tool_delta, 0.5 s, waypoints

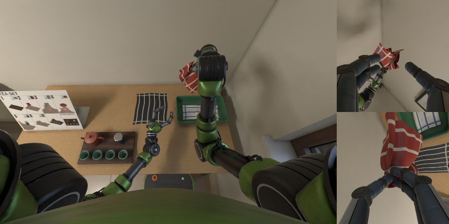R 132 435 489, -10 82 56, -36 49 -79, 0, tips 0 -6 146, 12 4 147, -12 4 146. L -10 676 379, 62 -33 71, -75 -1 66, 45, tips 0 31 145, 12 -31 147, -12 -30 147. Base. Camera 1655, 0 88 48, 100 0 0

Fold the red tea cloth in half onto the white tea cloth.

R498500498501499500501t500532478i500476486m500476486 L500499501500498499499t500500501i500500500m500500500 B500500500
